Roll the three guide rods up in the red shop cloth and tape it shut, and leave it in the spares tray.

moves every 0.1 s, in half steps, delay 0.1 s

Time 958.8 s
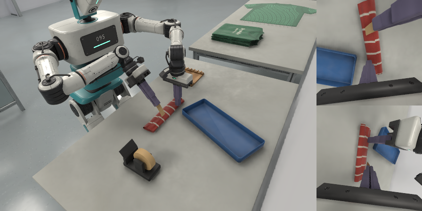C539 R485645428554574459560432456001e394602404 L508661446500600499420501560000e508596521

R520518518 L500502500
R518512512
R513508508
R509506507
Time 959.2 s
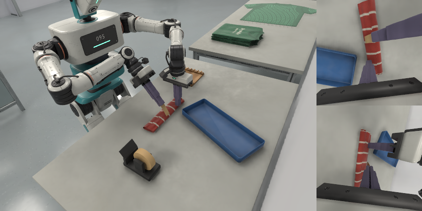C539 R490649432554574459559432457001e400606408 L508661446500600499420501560000e508596521

R505504505 L500504500
R502502502
L500502500
hold
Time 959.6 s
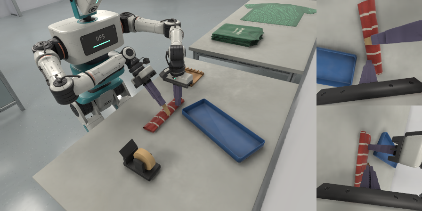C539 R490649433554574459559432457001e401606408 L508661446500600499420501560000e508596521

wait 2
R502502500 L500504500
R502504498
R504506498 L500502500
R503508496
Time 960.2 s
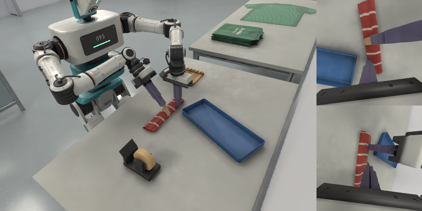C539 R491650432554573459559432457001e401606408 L508661446500600499420501560000e508596521

R502510498
R500512500
R498512502
R496510502e500516502
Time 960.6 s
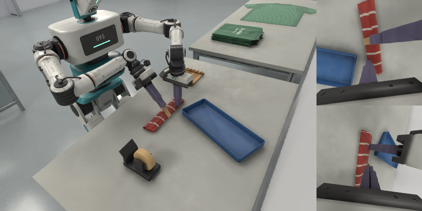C539 R491652432554574459559432457001e401607408 L508661446500600499420501560000e508596521

R496510502
R496510502
R494508503e498512502
R493510505
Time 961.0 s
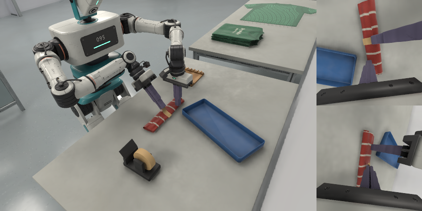C539 R490654433554573459559432457001e401610408 L508661446500600499420501560000e508597521

R495510505 L500504500
R496510502e498514502
R496510502
R496512502
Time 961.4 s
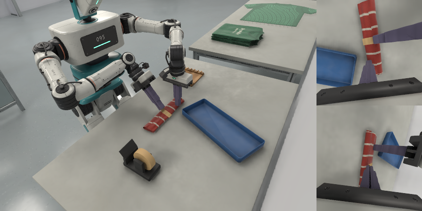C539 R489656434554574459559432457001e400613409 L508661446501600499420501560000e508597521

R498510502
R498508502e499512504
R498506500
R498504500
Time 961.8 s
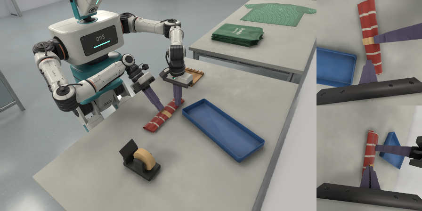C539 R488658434554574459560432457001e399615409 L508661446500600499420501560000e508597521

hold
hold
L500502500
R502496500
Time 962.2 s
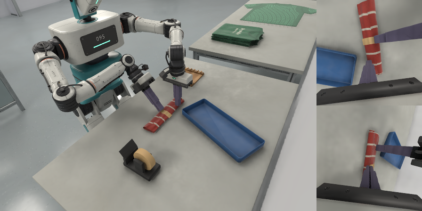C539 R488658434554574459559432457001e399616409 L508661446500600499420501560000e508596521

R504492498
R504492498
R504492498
R504492498
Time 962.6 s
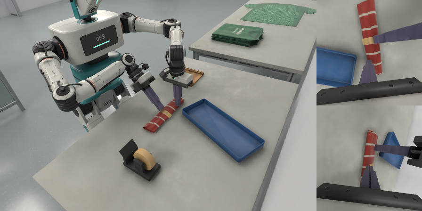C539 R488657434554574459559432457001e399615409 L508661446500600499420501560000e508596521

R504492498
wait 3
R502500500
hold
R500500500
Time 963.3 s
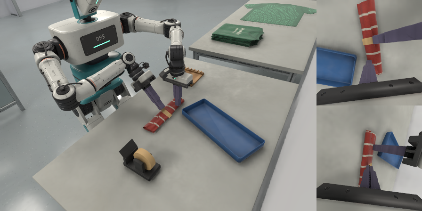C539 R489655433554574459559432457001e400614409 L508661446500600499420501560000e508596521

R498500500
R496498501
R494500503
R495500505
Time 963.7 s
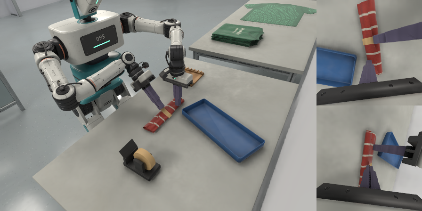C539 R488655434554573459559432457001e400614409 L508661446500600499420501560000e508596521

hold
hold
hold
hold
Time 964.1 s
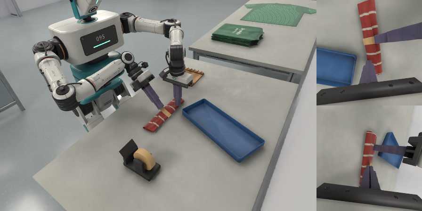C539 R488655434554573459559432457001e400614409 L508661446500600499420501560000e508596521

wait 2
R500504500
R498508500
R498510502
R498510502
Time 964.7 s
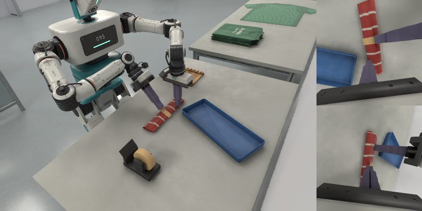C539 R488656434554574459559432457001e399615409 L508661446500600499420501560000e508596521

R498510502
R500510500
R500508500
R500506500
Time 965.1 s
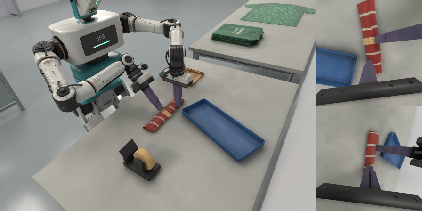C539 R487658435554574459559432457001e399616409 L508661446500600499420501560000e508596521

R498504500
R498504500
hold
hold
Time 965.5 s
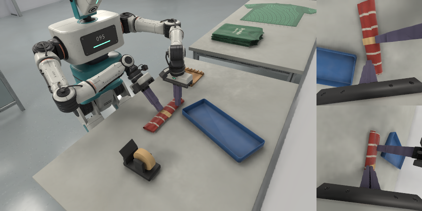C539 R487659435554573459559432457001e399617409 L508661446500600499420501560000e508596521

hold
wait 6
R500500500500500500514
R500500500500500500511
hold
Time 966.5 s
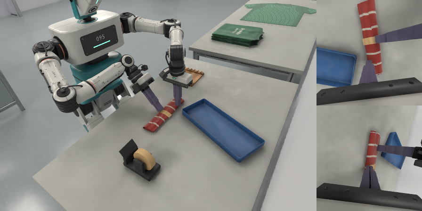C539 R487659435554574459559432457001e399617409 L508661446500600499420501560000e508596521

hold
hold
hold
hold
R500500500502500502500
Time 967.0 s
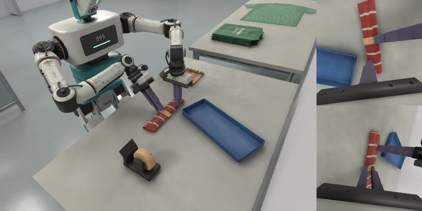C539 R487659435554573459559432457012e399617409 L508661446500600499420501560000e508596521

R496500502
R494498503
R495498505500502502500
R493500505502502502500
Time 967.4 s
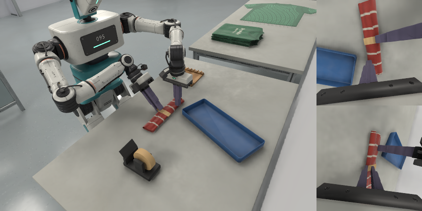C539 R486659435554574460560433456012e399617409 L508661446500600499420501560000e508596521

R493500505502500502500 L502502500
R490498503502500504500
R491496505503500506500
R493496507503500506500
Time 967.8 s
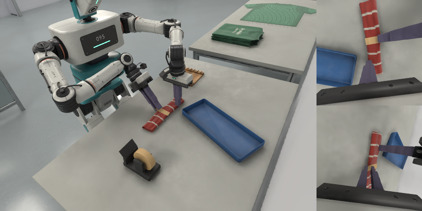C539 R484658436552576461561435454012e399616409 L508661446500600499420501560000e508596521

R493496507502500504500
R493496505502500504500
L500504500
R498500500
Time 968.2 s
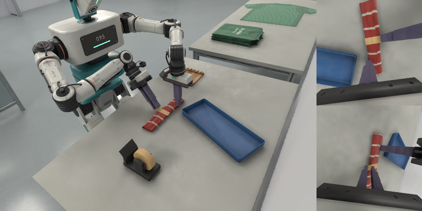C539 R483657438549578463563438453012e399616409 L508661446500600499420501560000e508596521

L500502500
hold
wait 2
R498500502502500502500
R497500504
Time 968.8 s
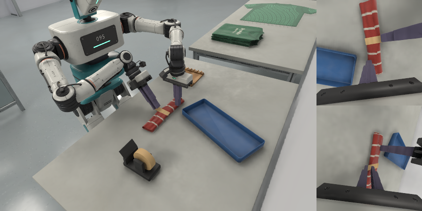C539 R483657438549579463563438453012e399616409 L508661446500600499420501560000e508596521

R495500505504500503500
R491500505505500505500
R490498503505500507500
R492496503505500507500
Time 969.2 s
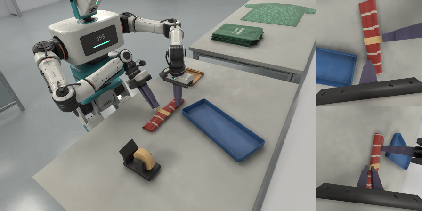C539 R481657439547581465565441452012e399616409 L508661446500600499420501560000e508596521

R492496503505500507500
R494498503
R498500500502500502500
hold
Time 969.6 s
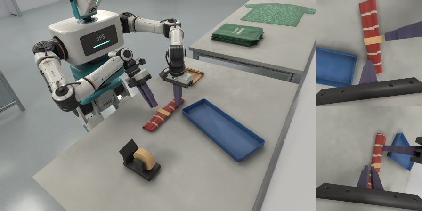C539 R480657439543584468568446450012e399615409 L508661446500600499420501560000e508596521

hold
R500500500
R498498500
R496496499500500502500
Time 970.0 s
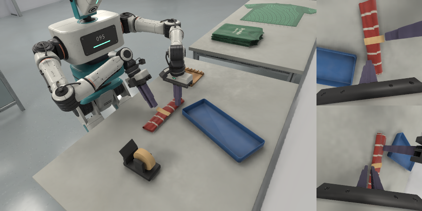C539 R479657439543584468568446450012e399615409 L508661446500600499420501560000e508596521

R492492499 L500500500
R488490500502500504500 L500496500
R482486500505500505500 L500494500
R478482499505500507500 L502492500
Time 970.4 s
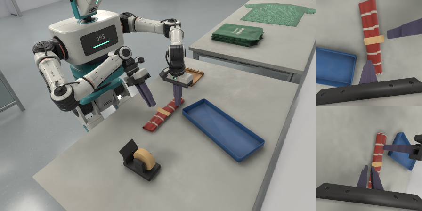C539 R477655439541586469569449449012e399614408 L508661446500600499420501560000e508596521

R473480495505500507500 L502492500
R471480492505500507500 L500492500
R468480488507498509500 L498492498
R461478483507500509500 L493494495
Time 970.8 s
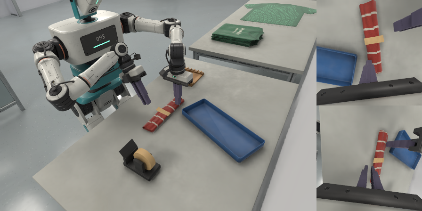C539 R471651438537589473572454447012e396612406 L508659446500600499420501560000e508596521

R457478477507500509500 L489498489
R454480472507500511500 L484500482
R451480466508500513500e459480479 L479500479
R449478464508500513500e453462476 L477500477
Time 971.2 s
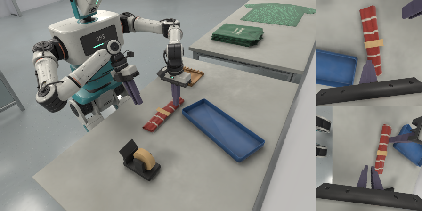C539 R462646432530593478575463445012e390610403 L505658443500600499420501560000e506595518

R451478464507500511500e444448475 L475500477
R453480466507500511500e449454480 L477500477
R453480466507500511500e450458484 L479500477498500500500
R453482462509500511500 L479500477
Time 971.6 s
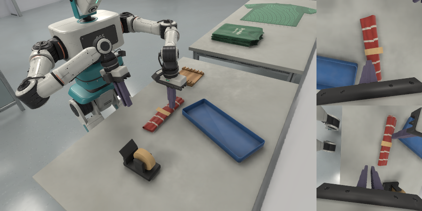C539 R450641424521597485578474443012e376598397 L500659438500600499420501560000e502595512

R452482458507502511500e450482490 L479498479
R450486456507500511500 L479500480
R452490458505500509500 L484504484
R452492458505500507500 L486508486
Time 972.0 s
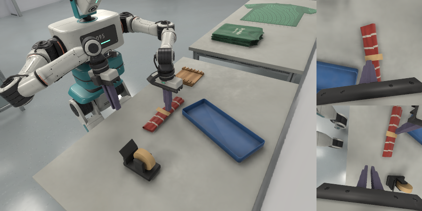C539 R441638416515598490579482442012e367596395 L496658434500600498420501560000e499594509

R456490459505500507500 L491506491
R463492464505500507500e460476501 L493506495e496502499
R472494471503500506500 L498506498
R479494480502500504500 L498504500
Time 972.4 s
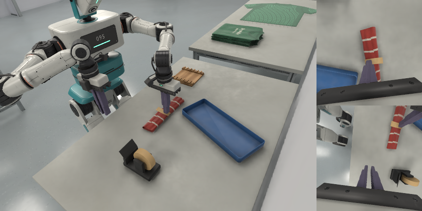C539 R432636407510599493580488442012e358594395 L494660432500600498420501560000e497595507

R486496488 L498502500
R493500493500502502500
L500502500
hold
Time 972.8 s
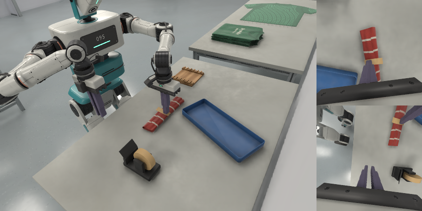C539 R429635405508600495580490441012e355593395 L494660432500600498420501559000e497595507

hold
L500502500
L500506500
L500508500
L500510500
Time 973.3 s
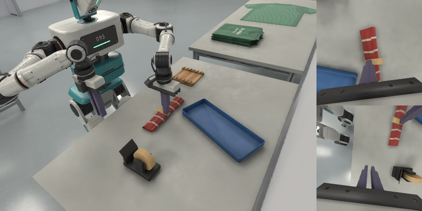C539 R429635405508600494580490441012e355593395 L494661432500600498420501560000e497596507

L500512500
hold
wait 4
L500510500
hold
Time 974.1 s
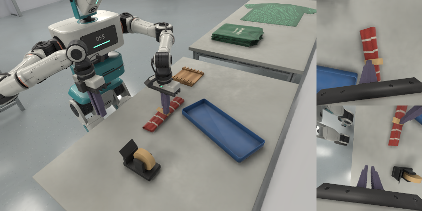C539 R429635405508600494580490441012e355593395 L494661432500600498420501560000e497596507

hold
hold
L500504500
hold
L500500500
